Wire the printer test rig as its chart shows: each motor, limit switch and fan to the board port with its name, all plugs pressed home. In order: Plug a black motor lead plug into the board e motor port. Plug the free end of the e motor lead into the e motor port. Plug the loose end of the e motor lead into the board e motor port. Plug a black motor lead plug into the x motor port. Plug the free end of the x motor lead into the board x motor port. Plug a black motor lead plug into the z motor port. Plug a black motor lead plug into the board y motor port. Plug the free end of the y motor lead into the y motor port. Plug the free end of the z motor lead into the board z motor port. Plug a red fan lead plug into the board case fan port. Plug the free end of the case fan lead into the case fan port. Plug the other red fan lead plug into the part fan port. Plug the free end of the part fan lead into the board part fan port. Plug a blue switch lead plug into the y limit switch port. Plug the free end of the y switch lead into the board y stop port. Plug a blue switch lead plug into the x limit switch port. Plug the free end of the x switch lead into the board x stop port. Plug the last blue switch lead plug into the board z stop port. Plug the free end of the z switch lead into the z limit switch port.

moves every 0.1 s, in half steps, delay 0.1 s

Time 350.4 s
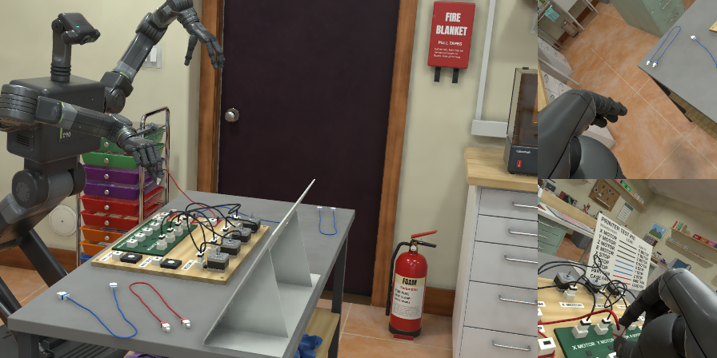C514 R427622725544582463540445427001t512534624i516558625m507544566r490542559l479540554e337576716 L443556854500600500412500547096t515512623i521394624m504394625r487393622l472396602e388534932

R482500418554524473500
R480504413554526475500
R482506412551524481500
R483508405547522485500e451512489
R485510401541520488500t502507499
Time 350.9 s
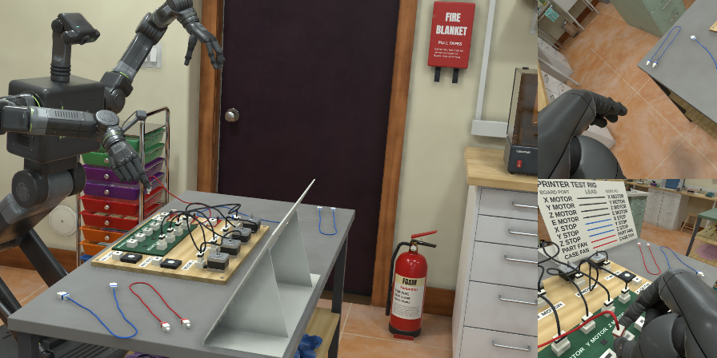C514 R424623705557582491513480403001t512534624i516558625m507544566r490542559l479540554e319583709 L443556854500600500412500547096t515512623i521394624m504394625r487393622l472396602e388534932

R487516398528514492500t503508498i501493498r499500499l500501499
R489524397518508496500t503509498i501492498m500501499
R490534398t502510497i501491497m500501498r499501498l500501498
R490540404503502500500t502511497i501489497r500501498
R493546421t502512496i502488496m500500498r500501498l500501498
